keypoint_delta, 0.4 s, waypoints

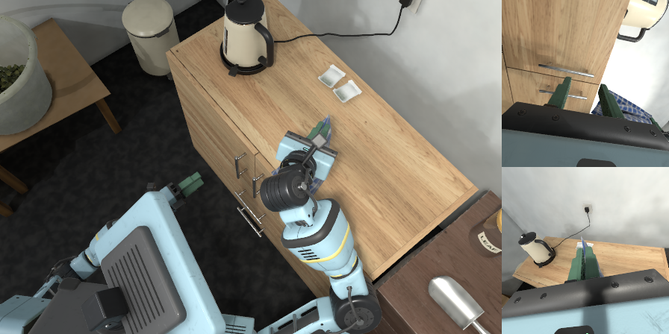R 140 863 465, 43 37 82, 89 -1 -46, 4. L -193 1340 541, 79 -3 61, -3 -100 -2, 50. Camera 1767, -2 92 40, 100 2 0

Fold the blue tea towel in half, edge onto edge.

R496523424509495499515495492 L500500500
